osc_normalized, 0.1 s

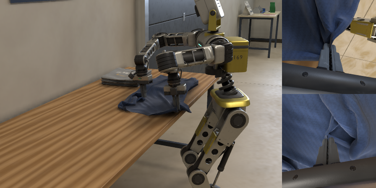R 404 -140 843, -9 4 -100, 81 -58 -9, 1. L 239 80 840, -12 7 -99, -93 35 14, 3. Base. Camera 499 1877 1457, -4 -96 -29, -100 4 -1

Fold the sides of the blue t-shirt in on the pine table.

[-0.040, 0.030, 0.014, -0.011, -0.017, -0.030, 1.00, 0.000, 0.000, 0.000, 0.000, 0.000, 0.000, 0.90, 0.000, 0.000, 0.000]
